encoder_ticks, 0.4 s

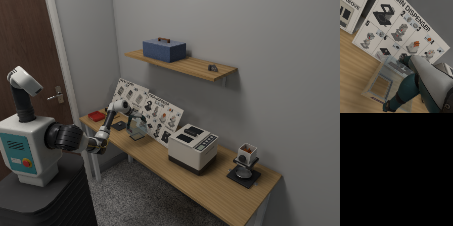R joints 46 -7 75 -28 -86 33, 641 -240 923, 1 -1 -100, 81 -59 2, 96, tips 15 -17 120, 21 110 122, 4 106 125, -12 106 122, -28 104 102. Torso joints 318. Base. Camera -713 -827 1804, 85 21 -48, 24 -97 0
2568,1972,2898,1732,1071,2426,96,15,-17,120,21,110,122,4,106,125,-12,106,122,-28,104,102,318,0,0,2048

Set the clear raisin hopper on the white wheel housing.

2613,2101,2985,1901,978,2298,94,12,2,124,21,87,128,5,96,126,-12,98,124,-29,104,102,318,0,0,2048
